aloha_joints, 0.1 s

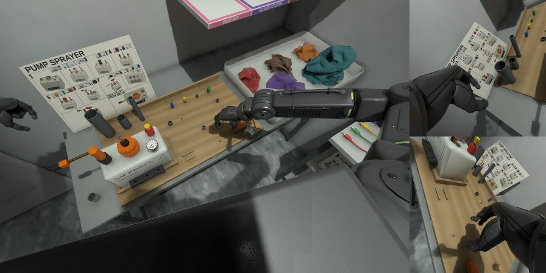R joints 63 66 -95 118 56 -33 15, 427 -185 126, 0 1 -100, 66 75 0, 42, tips 13 11 105, 20 66 106, 5 66 105, -9 33 56, -18 33 50. L joints 35 78 -34 100 82 -56 -2, 513 411 273, 0 0 -100, -95 31 0, 16, tips 13 -19 105, 13 -60 105, 5 -36 62, -8 -34 55, -18 -32 50. Torso joints 849. Base. Head -15 61. Camera 116 -17 681, 46 -13 -88, -26 -97 0
[0.615, 1.362, -0.595, 1.741, 1.427, -0.985, -0.033, 0.20, 0.013, -0.019, 0.105, 0.013, -0.060, 0.105, 0.005, -0.036, 0.062, -0.008, -0.034, 0.055, -0.018, -0.032, 0.050, 1.095, 1.149, -1.664, 2.056, 0.971, -0.570, 0.258, 0.53, 0.013, 0.011, 0.105, 0.020, 0.066, 0.106, 0.005, 0.066, 0.105, -0.009, 0.033, 0.056, -0.018, 0.033, 0.050, 0.849, 0.000, 0.000, 0.000, -0.264, 1.068]

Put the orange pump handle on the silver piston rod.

[0.616, 1.360, -0.595, 1.741, 1.425, -0.987, -0.033, 0.20, 0.014, -0.019, 0.104, 0.013, -0.060, 0.105, 0.005, -0.037, 0.062, -0.008, -0.034, 0.055, -0.018, -0.032, 0.050, 0.972, 1.229, -1.576, 1.992, 0.745, -0.559, 0.590, 0.45, 0.013, 0.018, 0.104, 0.019, 0.062, 0.105, 0.005, 0.063, 0.105, -0.009, 0.034, 0.055, -0.017, 0.033, 0.049, 0.849, 0.000, 0.000, -0.001, -0.264, 1.067]
